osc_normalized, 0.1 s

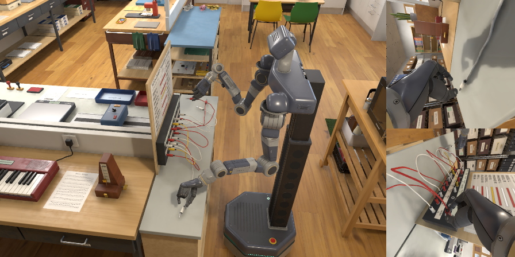R 502 -234 208, 70 -2 -71, 2 100 -1, 2, tips 13 35 124, 16 59 125, 7 45 63, -10 43 56, -22 42 51. L 476 463 48, 24 67 -70, -97 22 -11, 13, tips 15 -27 124, 15 -66 125, 7 -44 75, -10 -40 66, -22 -39 59. Base. Camera 316 1390 1222, 9 -79 -61, -99 -11 -1

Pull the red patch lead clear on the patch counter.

[0.036, 0.052, -0.068, 0.000, 0.000, 0.000, 1.00, 0.002, 0.012, -0.006, 0.006, -0.012, -0.005, 0.000, 0.000, 0.000, 0.000, 0.000, 0.000, 0.000, 0.000, 0.000, 0.001, 0.002, -0.001, 0.000, 0.000, 0.000, 0.74, 0.000, 0.000, 0.000, 0.000, 0.000, 0.000, 0.000, 0.000, 0.000, 0.000, 0.000, 0.000, 0.000, 0.000, 0.000, 0.000, 0.000, 0.000]
